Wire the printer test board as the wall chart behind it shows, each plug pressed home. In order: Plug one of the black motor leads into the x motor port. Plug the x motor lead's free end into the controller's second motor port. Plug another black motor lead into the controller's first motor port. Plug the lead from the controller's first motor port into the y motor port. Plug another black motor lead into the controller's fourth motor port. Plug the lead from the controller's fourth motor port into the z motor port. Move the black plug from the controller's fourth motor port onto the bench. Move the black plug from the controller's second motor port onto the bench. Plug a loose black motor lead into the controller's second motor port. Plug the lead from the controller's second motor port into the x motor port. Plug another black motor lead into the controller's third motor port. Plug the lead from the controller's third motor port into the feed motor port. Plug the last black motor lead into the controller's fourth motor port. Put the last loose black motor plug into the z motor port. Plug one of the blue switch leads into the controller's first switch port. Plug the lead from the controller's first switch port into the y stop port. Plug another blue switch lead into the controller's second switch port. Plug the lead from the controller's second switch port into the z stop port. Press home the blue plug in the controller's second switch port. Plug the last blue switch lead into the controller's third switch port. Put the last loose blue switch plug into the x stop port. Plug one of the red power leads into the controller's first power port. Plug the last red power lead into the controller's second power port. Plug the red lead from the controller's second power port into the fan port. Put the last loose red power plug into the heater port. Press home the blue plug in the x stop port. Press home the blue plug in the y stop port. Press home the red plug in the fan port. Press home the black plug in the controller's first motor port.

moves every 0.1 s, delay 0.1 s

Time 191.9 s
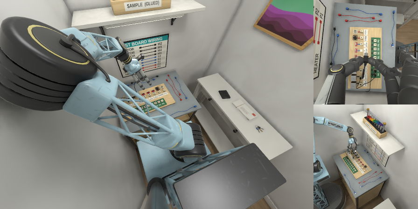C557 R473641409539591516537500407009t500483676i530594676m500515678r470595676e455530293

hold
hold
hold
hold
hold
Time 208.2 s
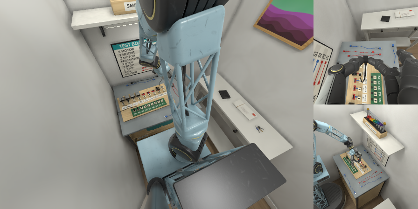C557 R528637412558573537539515409009t500483676i530594676m500515678r470595676e511503309

R509505469490501495500
R509506469492501496500
R510507469
R510508471
R511508474
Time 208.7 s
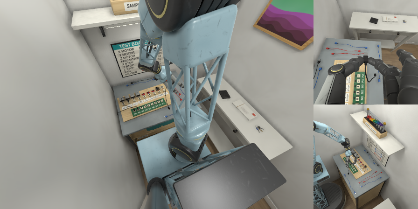C557 R533640395563573526538501408009t500483676i530594676m500515678r470595676e516502305

R510507478
R507506484
R505505489
hold
R501501498499501500500
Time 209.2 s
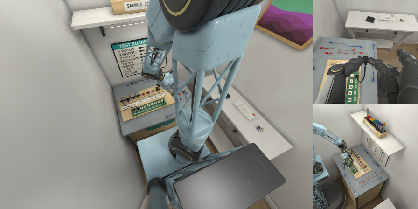C557 R537643386563573526538501407009t500483676i530594676m500515678r470595676e519501303

hold
hold
hold
hold
hold
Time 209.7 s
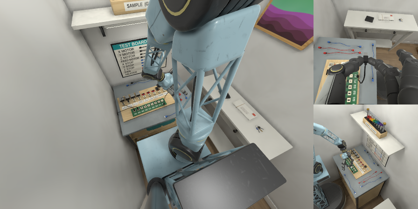C557 R537643386563573525537500407009t500483676i530594676m500515678r470595676e518501303

hold
hold
hold
hold
hold
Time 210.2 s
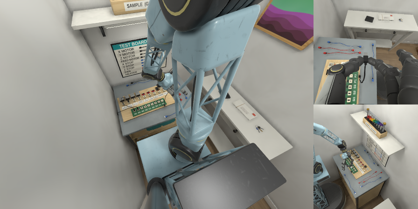C557 R537643386563573525537500407009t500483676i530594676m500515678r470595676e518501303

hold
hold
hold
hold
hold
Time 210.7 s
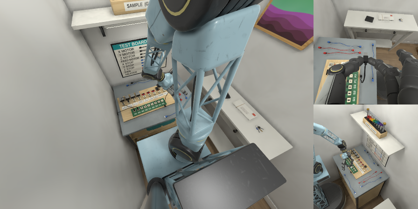C557 R537643386563573525537500407009t500483676i530594676m500515678r470595676e518501303

hold
hold
hold
hold
hold
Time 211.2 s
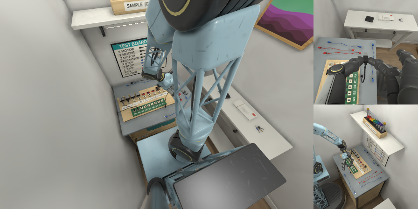C557 R537643386563573525537500407009t500483676i530594676m500515678r470595676e518501303

hold
hold
hold
hold
hold
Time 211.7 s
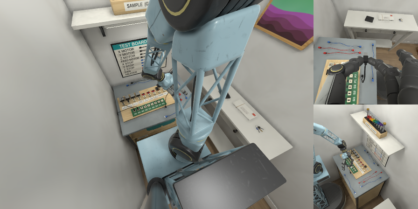C557 R537643386563573525537500407009t500483676i530594676m500515678r470595676e518501303

hold
hold
hold
hold
hold
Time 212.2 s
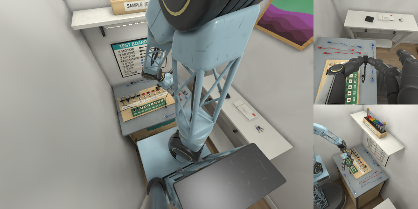C557 R537643386563573525537500407009t500483676i530594676m500515678r470595676e518501303

hold
hold
hold
hold
hold
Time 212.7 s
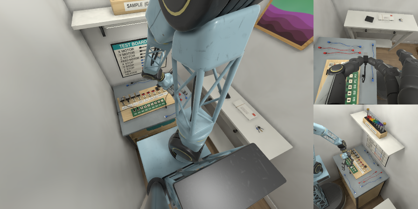C557 R537643386563573525537500407009t500483676i530594676m500515678r470595676e518501303

R495503495500500501500
R490507489499501502500
R484512482497502504500
R483517480496502505500
R489521485497502504500
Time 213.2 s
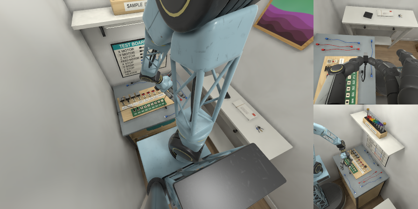C557 R532647381561576522536499407009t500483676i530594676m500515678r470595676e518501303

R499523491498502502500e479506510
R509525498499501499500
R516527503501500497500
R522528506502500495500
R524527507502500495500
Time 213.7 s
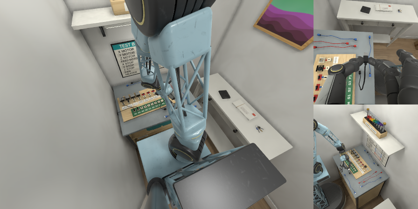C557 R535660379562576521534498406009t500483676i530594676m500515678r470595676e506505309

R524525507502500496500
R524523508502500497500
R524522509502500497500
R525521510502500496500e465527525
R524521510501499496500
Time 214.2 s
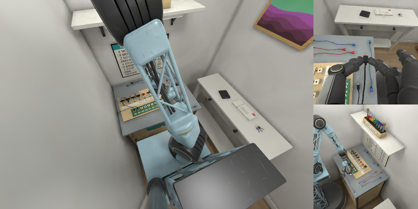C557 R549674383568570522533498406009t500483676i530594676m500515678r470595676e484519327

R524521510501499497500
R525522510502500497500
R525522511502500497500
R525522511502499496500e461547527
R526522510502499497500
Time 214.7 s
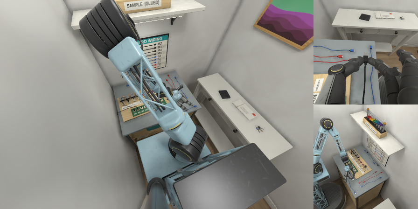C557 R562685389572565524533498406009t500483676i530594676m500515678r470595676e466539341

R524523509501500498500
R522523509501500499500
R521524509
R521525509
R520526509
